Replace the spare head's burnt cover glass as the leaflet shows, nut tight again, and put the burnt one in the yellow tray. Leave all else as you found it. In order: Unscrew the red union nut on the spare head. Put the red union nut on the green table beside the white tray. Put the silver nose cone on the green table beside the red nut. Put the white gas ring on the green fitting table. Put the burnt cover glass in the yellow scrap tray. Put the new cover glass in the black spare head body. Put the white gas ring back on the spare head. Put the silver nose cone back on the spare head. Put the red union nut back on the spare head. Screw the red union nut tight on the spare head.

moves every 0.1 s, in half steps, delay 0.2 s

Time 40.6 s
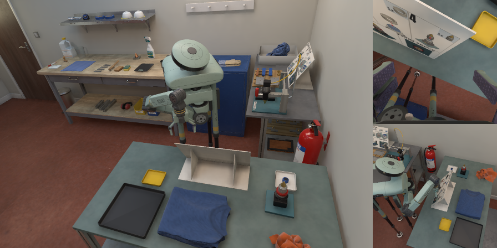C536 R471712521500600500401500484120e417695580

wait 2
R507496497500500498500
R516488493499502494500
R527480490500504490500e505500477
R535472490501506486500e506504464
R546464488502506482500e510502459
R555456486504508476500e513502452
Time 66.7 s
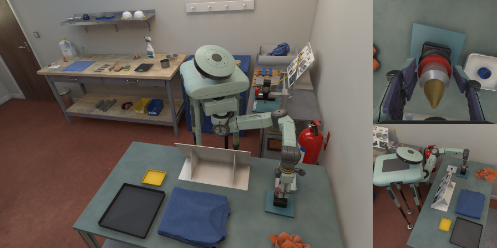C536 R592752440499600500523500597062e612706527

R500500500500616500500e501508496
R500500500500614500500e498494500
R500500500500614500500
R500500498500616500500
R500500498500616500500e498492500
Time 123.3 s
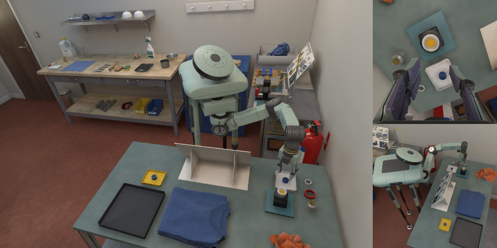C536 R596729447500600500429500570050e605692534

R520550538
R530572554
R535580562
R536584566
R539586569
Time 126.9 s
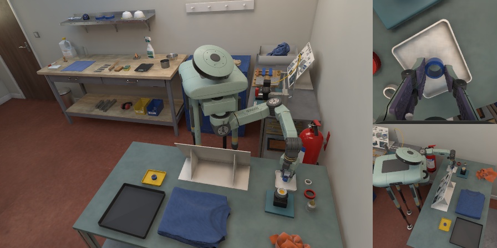C536 R612769475500600499429500571032e616712567

R464428434497502505500
R462428434495502505500
R460430433495502505500
R461440429495500505500
R456462418495500505500e485494425
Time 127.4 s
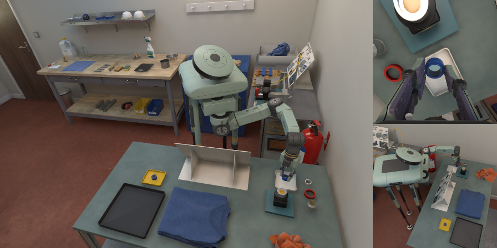C536 R604751461496600497430500571032e614704554

R454486415493500504500
R461502429493502504500
R473506448
R488506474498500501500
R496504491
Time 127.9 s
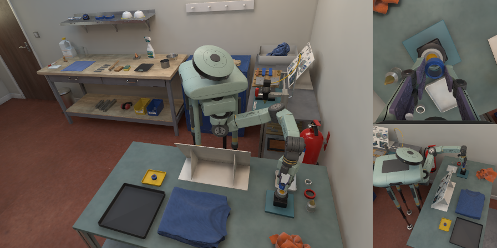C536 R593744442491599492431500572032e610702535

hold
hold
R503504503
R507508504
R507512504
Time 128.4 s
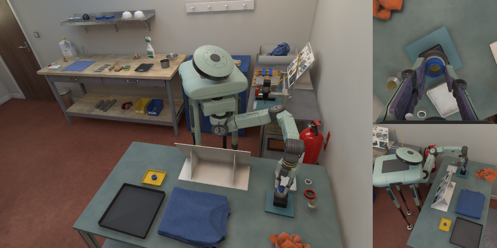C536 R592745440491599492431500572032e610702532

R503512503
R501512502
R501510502
R503506505
R505502505
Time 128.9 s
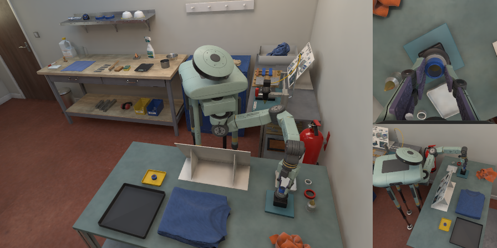C536 R593748440491599492431500572032e610704534

R502500500508500492500
R499502498517500481500
R499506498
R500508498506500493500
hold
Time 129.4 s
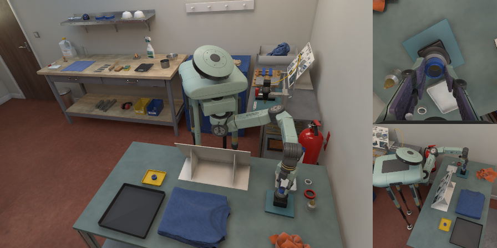C536 R593749440499600498431500572032e609702531

hold
hold
R502504500
R502506500
hold
hold
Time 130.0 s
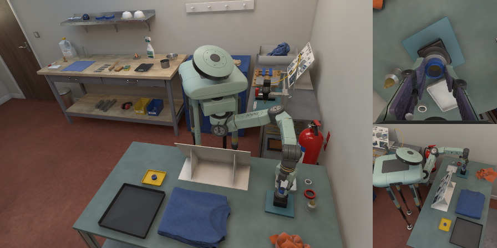C536 R593750440499600499431500572032e608701529

R500500500
hold
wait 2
R500500500500500500515
hold
hold
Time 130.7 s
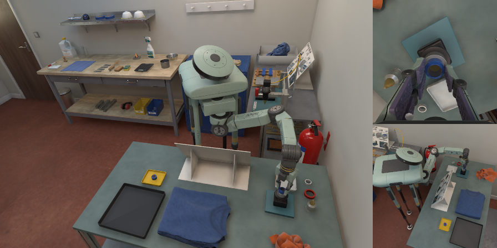C536 R593750440499600499431500572032e608701529

hold
hold
R502494500
R502486500
R509472504
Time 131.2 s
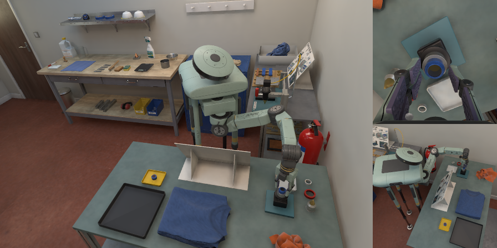C536 R593750440499600499431500572048e608701529

R518462510500500500503
R541468526
R566488544
R584510555
R587526557
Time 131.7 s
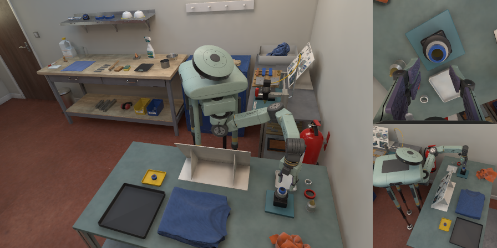C536 R599743444500600499431500572050e607698532

R584540553
R583552550
R577556547500500498500
R577558549
R575556548
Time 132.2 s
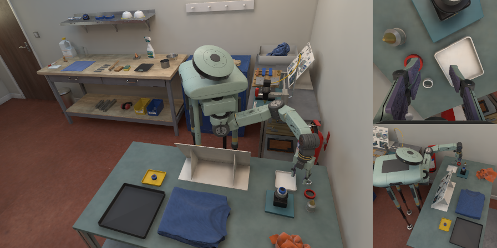C536 R621752458499600499431500572050e613703546

R577558549
R564548542
R550538532e509530523
R530520519e505518512
hold
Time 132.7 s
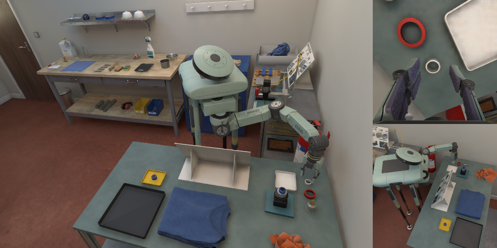C536 R640766470500600499431500572051e617711557

R503502503
R500500500
hold
R499512498
R495532495
R495546495
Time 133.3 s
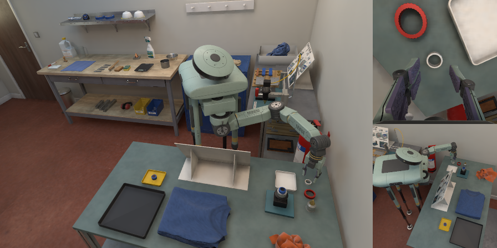C536 R643768471500600499431501572051e617714558

R497546497
R498532500
R500514500
hold
R500500500500500500469
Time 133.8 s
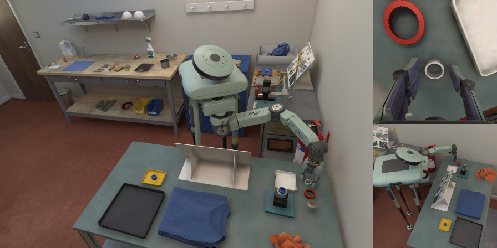C536 R642777471500600499431500572051e618718558

hold
hold
hold
hold
hold
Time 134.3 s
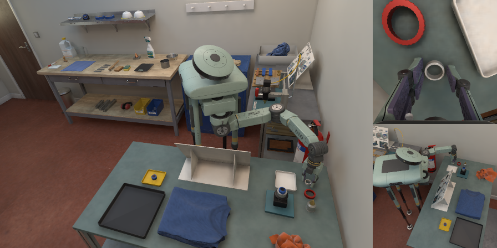C536 R642777471500600499431501572036e618718558

hold
hold
hold
hold
R500492500
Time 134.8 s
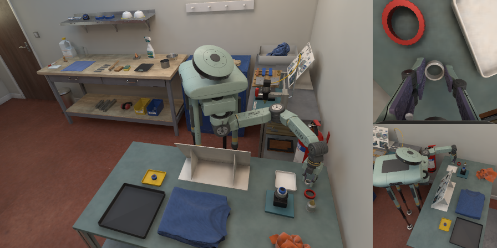C536 R642777471500600499431501572032e618718558

R500482500
R497460497
R488444491
R461434474
R435436460502500500500
R423438451
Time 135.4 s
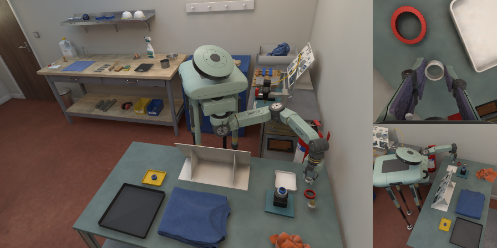C536 R641770470500600499431501572032e617714558

R421440451
R419438450
R421440451
R420442448
R418446448
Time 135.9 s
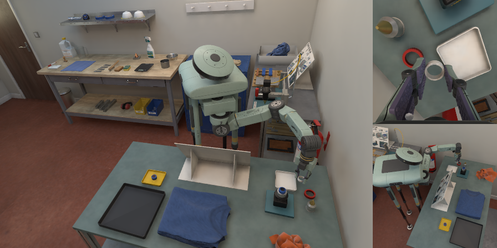C536 R622754458500600500431500572032e614705548

R414464445e479486442
R412482444e479494440
R427500452
R447506465
R472506481500500502500
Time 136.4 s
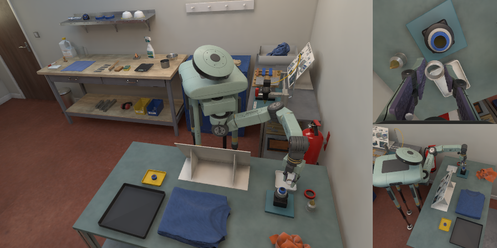C536 R600743444500600500431500572032e608699533

hold
R500502500
hold
hold
hold
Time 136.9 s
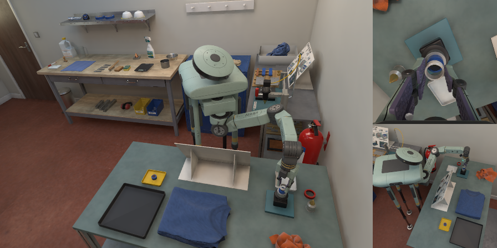C536 R593743440500600500431500572032e606698527

R500506500
R498512501498500500500
R498510501
R500504500
hold
hold
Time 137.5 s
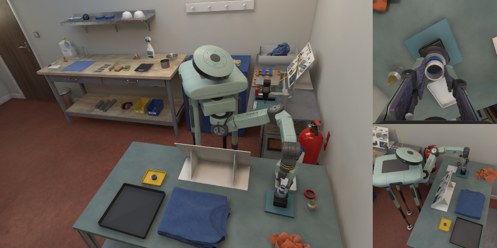C536 R593745440500600499431500572032e607699528

hold
hold
R498502500
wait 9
R500502500
R500508500e500506500
R500510500e500510500
hold
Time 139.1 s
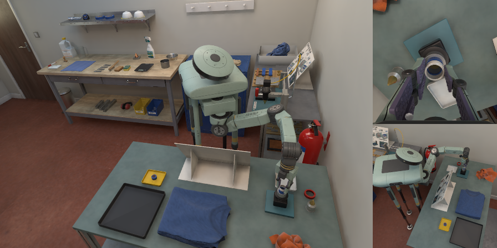C536 R592746440500600499431500572032e607699528

hold
hold
R500502500500500500515
hold
hold
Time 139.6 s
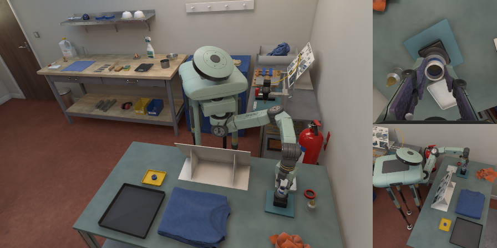C536 R592747440500600499431500572032e607701528

hold
hold
hold
R500494500
R500486500
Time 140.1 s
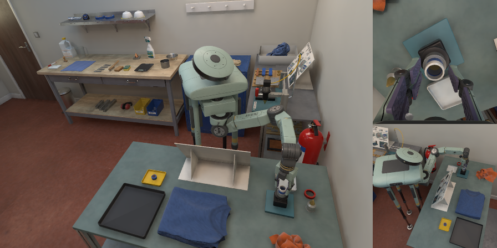C536 R592747440500600499431500572047e607701528

R507476497
R520468494
R548472489500500500511
R578488481
R598512476
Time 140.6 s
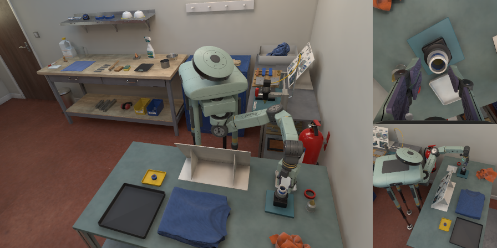C536 R595742439500600499431500572047e606699528

R598534476
R591552478
R585564481
R567564485
R552554488
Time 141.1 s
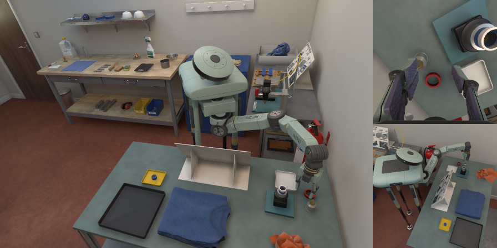C536 R619748433499600500431499572058e605704522

R531536491
R514516495
hold
hold
hold
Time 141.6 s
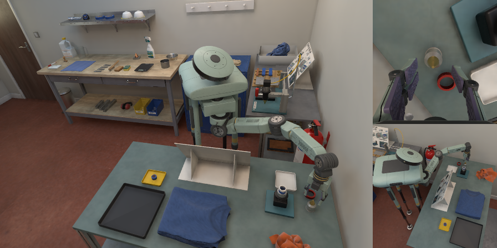C536 R628758431500600500431500572058e606711518

R500522498
R501546496
R503566497
R502566499
R502560500
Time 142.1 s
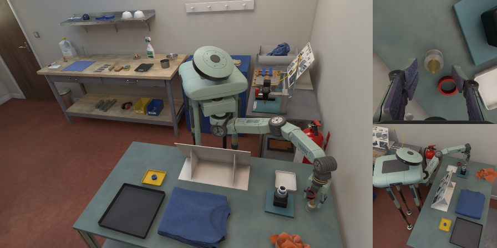C536 R629764430500600499431500572058e607713518

R500548500
R500528500
hold
hold
R498500500500500500469
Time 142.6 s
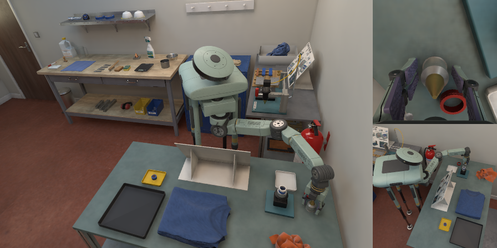C536 R629776430500600499430500572058e609719519

hold
R500500500
hold
hold
hold
hold
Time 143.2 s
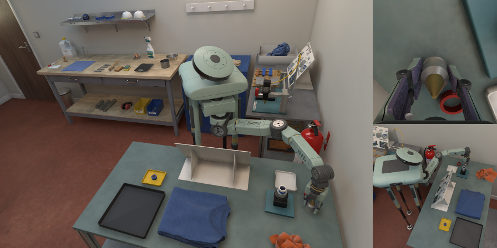C536 R629776430500600499431500572040e609719519

hold
hold
hold
R500492500
R498480501
R496458501
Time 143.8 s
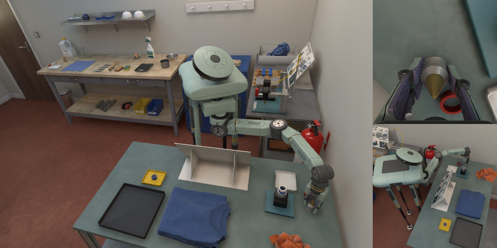C536 R629776430500600499430500572040e609719519

R491438504
R474418506
R455410510
R441408513
R437406516
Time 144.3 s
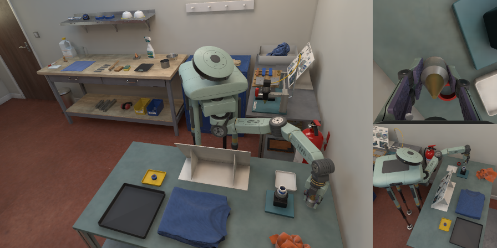C536 R626764431500600499431501572040e607713520

R434410519
R429418520e489462512
R417448522
R408478524
R421500521
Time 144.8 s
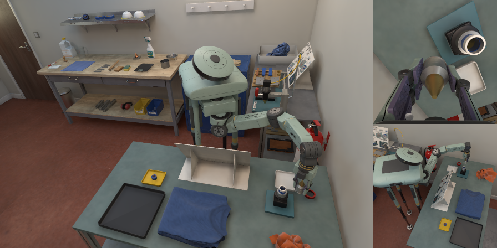C536 R610741435501600499431501572040e605700524

R443506515
R470506507501500502500
hold
R500502500
hold
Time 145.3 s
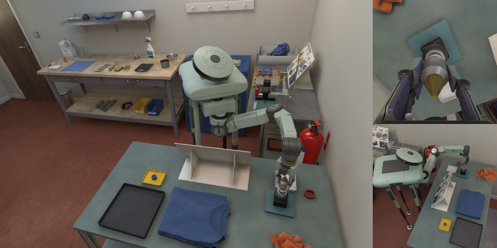C536 R593739440501600499431501572040e605697528

hold
R500504500
R500510500
R502512500
R502510500
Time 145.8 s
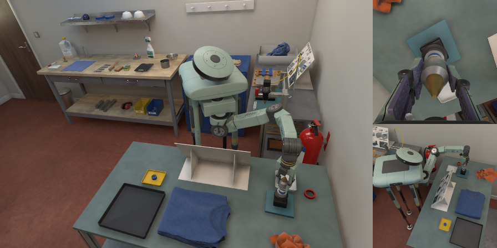C536 R592740440500600500431500572040e605697527

R500506502
hold
hold
hold
hold
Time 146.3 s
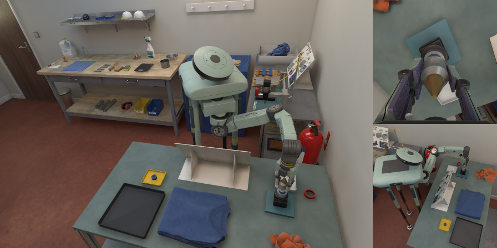C536 R593742440500600500431500572040e606698528

R500498498
hold
R500498498
hold
hold
R500498500
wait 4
R500500500
R500502500
R500504500
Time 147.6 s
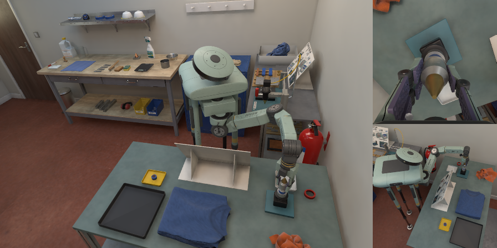C536 R593742440500600500431500572040e605698528

R500506500e500508500
R500506500e500510500
R500506500e498508500
R500506500e500508502
R500508500e500510500
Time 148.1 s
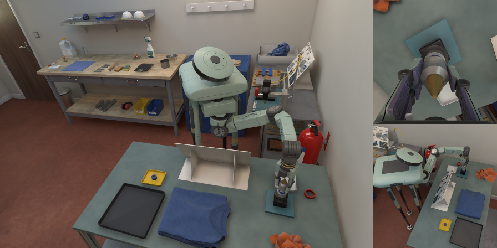C536 R593743440500600500431500572040e605700528

R500508500e500510500
R500510500e500510500
R500510500e500510500
R500508500e500510500
R500508500e500510500
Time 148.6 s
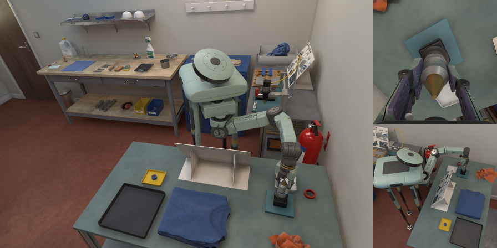C536 R593746440500600500431500572040e605702528

R500508500e500508500
R500508500e500508500
R500508500e500508500
R500506500
hold
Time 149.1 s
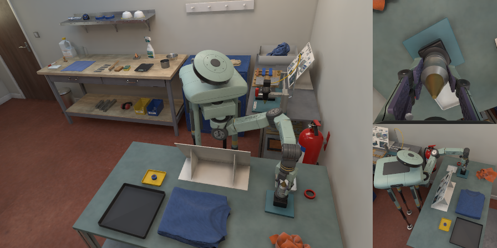C536 R593748440500600500431500572040e605705527

R500502502
Re498504500
R500500500e500500500
hold
hold
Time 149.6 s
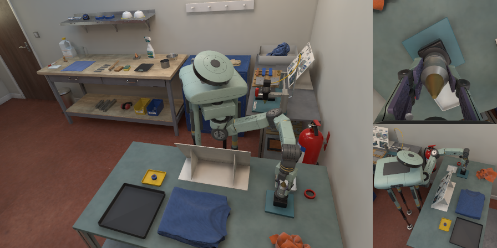C536 R593749440500600499431500572040e605705528

hold
hold
R500500500500500500515
hold
hold
hold
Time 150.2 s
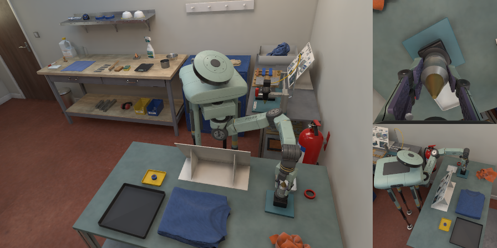C536 R593749440500600500431500572040e606705528

hold
R500492500
R502480500
R502462500
R500450500
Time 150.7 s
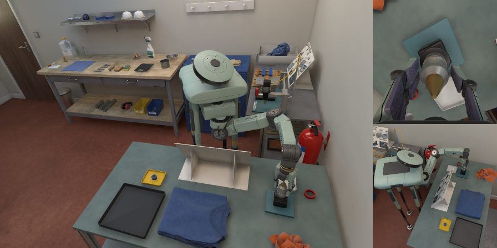C536 R593748440500600500431500572055e605705528

R502438500
R504428501500500500515
R531436509
R568460518
R597496525
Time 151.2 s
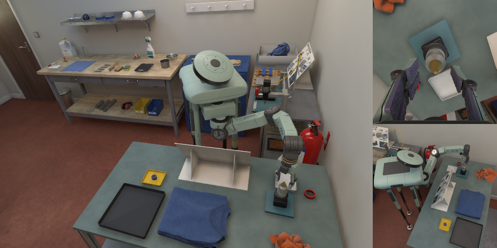C536 R593734440500600499431500572056e602699526

R605524527
R593554524
R576578518
R562592515
R556596513
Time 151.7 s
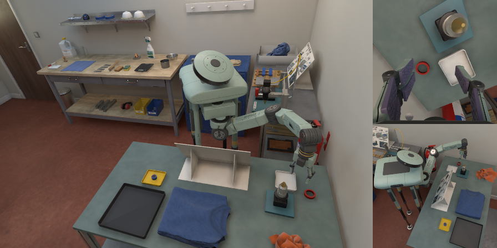C536 R615734445500600499431500572070e605701531

R554596515
R554596515
R546586515
R536562513e515538514
R523536507
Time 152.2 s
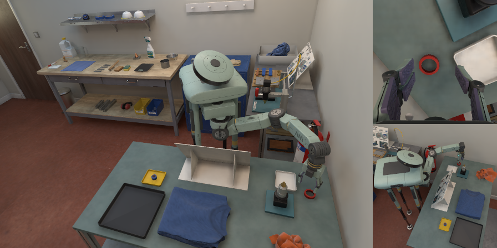C536 R630760449500600500431500572070e612714537

hold
hold
hold
R500504500
R502520499
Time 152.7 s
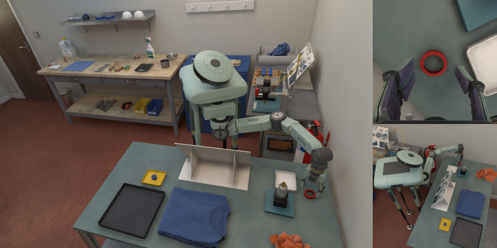C536 R636769451500600500431500572070e614719538

R504538499
R502544499
R502540500
R500522500
R500508502
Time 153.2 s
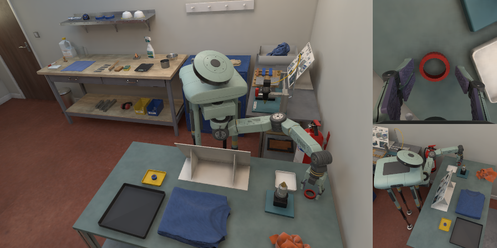C536 R636775451500600500430500572070e615722538

hold
R500500500500500500471
hold
hold
hold
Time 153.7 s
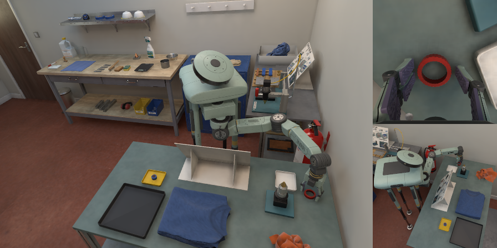C536 R636778451500600500431500572070e615723539

hold
hold
hold
hold
hold
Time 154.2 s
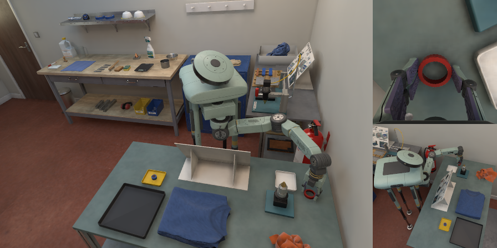C536 R636778451500600500431500572054e615723539

hold
R500492500
R500482500
R496460499
R490440498
R473420492
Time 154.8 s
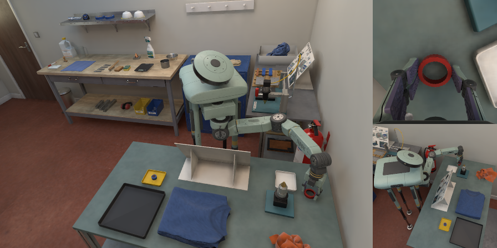C536 R636776451500600500431500572054e615722539

R454410487
R443402482
R440402484
R442402484
R444404485
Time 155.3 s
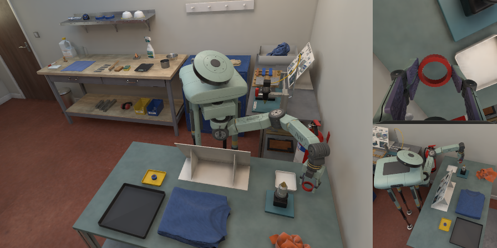C536 R628756448500600499431501572054e611712536

R438408483
R430418484
R412448479
R401478477
R413500477
